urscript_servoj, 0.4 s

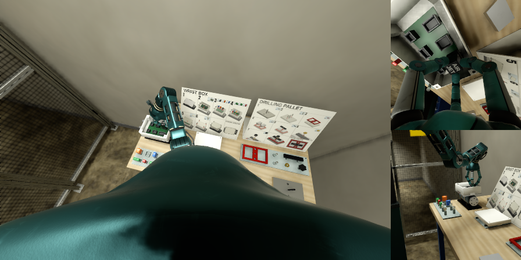R joints -17 30 78 41 -103 102, 499 204 148, 0 0 -100, 29 -96 0, 28, tips 0 -25 152, 16 9 151, -21 12 152. Torso joints 826. Base. Camera 93 1 853, 45 1 -89, 1 -100 0
servoj([-0.3021, 0.5180, 1.3613, 0.7172, -1.8015, 1.7769])
rq_move(206)
set_thumb([0.000, -0.025, 0.152])
set_index([0.016, 0.009, 0.151])
set_middle([-0.021, 0.012, 0.152])
set_torso([0.826])
set_base([0.000, 0.000, 0.0000])

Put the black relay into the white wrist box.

servoj([-0.3024, 0.5188, 1.3703, 0.7179, -1.8083, 1.7830])
rq_move(196)
set_thumb([0.000, -0.026, 0.151])
set_index([0.022, 0.013, 0.152])
set_middle([-0.023, 0.014, 0.152])
set_base([0.000, 0.000, -0.0001])
